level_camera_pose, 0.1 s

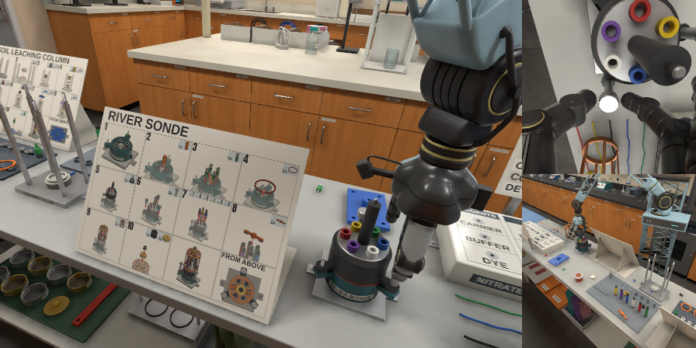R 249 348 348, 1 100 0, 46 0 89, 29, tips 0 -27 176, 30 103 173, 0 25 178, -30 104 173. Base. Camera 480, 3 51 86, 100 -6 0
R562587337501600500546500589029t500500500i500500500m500500500r500500500 B500500500

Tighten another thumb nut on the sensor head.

R562587337501600500541499591030t500501500i500516489m500501500r500513491
